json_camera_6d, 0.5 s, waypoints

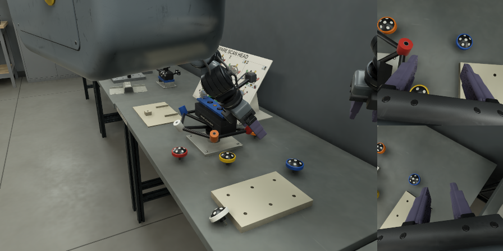R 414 -29 678, 22 51 83, 93 16 -34, 36. L 199 6 885, 59 60 54, 34 42 -84, 78. Base. Camera 531, 0 -90 -43
{"right": {"position": [0.414, -0.029, 0.678], "rotation": [0.305, -0.844, 0.441, 0.927, 0.156, -0.342], "gripper": 0.036}, "left": {"position": [0.199, 0.006, 0.885], "rotation": [0.732, -0.680, -0.049, 0.338, 0.424, -0.840], "gripper": 0.078}, "base": [0.000, 0.000, 0.000]}

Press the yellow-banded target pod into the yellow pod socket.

{"right": {"position": [0.414, -0.029, 0.678], "rotation": [0.305, -0.844, 0.441, 0.927, 0.156, -0.342], "gripper": 0.036}, "left": {"position": [0.113, 0.057, 0.863], "rotation": [0.416, -0.895, 0.157, 0.791, 0.272, -0.548], "gripper": 0.078}, "base": [0.000, 0.000, 0.000]}
